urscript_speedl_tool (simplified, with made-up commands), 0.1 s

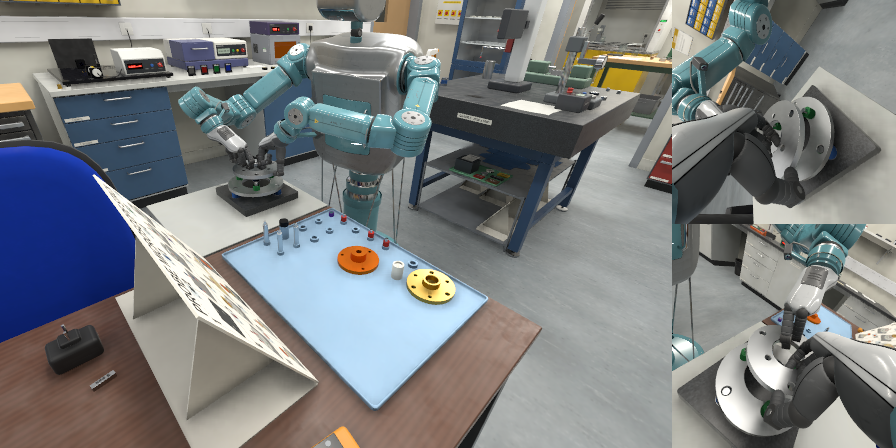R -270 418 974, 16 97 20, 76 0 -65, 20, tips 16 22 107, 17 70 108, 6 45 63. L -187 415 924, -16 97 -20, 77 0 -64, 22, tips 17 -21 107, 17 -71 108, 7 -45 63. Base. Camera 514, 2 53 85, 100 -3 0

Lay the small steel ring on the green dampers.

right: speedl(in_tool([0.000, 0.000, 0.000, 0.00, 0.00, 0.00]), a=5)
right: rq_move(241)
right: set_thumb([0.000, 0.000, 0.000])
right: set_index([0.000, 0.000, 0.000])
right: set_middle([0.000, 0.000, 0.000])
left: speedl(in_tool([0.000, 0.000, 0.000, 0.00, 0.00, 0.00]), a=5)
left: rq_move(237)
left: set_thumb([0.000, 0.000, 0.000])
left: set_index([0.000, 0.000, 0.000])
left: set_middle([0.000, 0.000, 0.000])
set_base([-0.029, -0.064, 0.00])
